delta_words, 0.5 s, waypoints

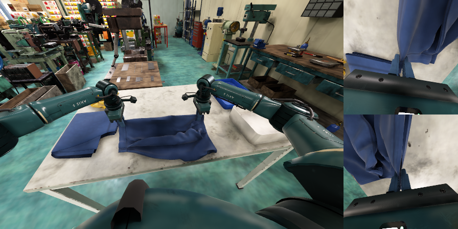R 146 438 459, 0 100 1, -16 -1 99, 6. L -254 435 412, -1 100 7, 16 7 -98, 10. Base. Head -15 42. Camera 512, 0 67 74, 100 0 0

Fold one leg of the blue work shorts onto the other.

R right 5 up 93 near 27 tipaway 7 tipleft 1 close 6 L right 5 up 92 near 30 tipaway 5 tipleft 1 close 10 B500500500
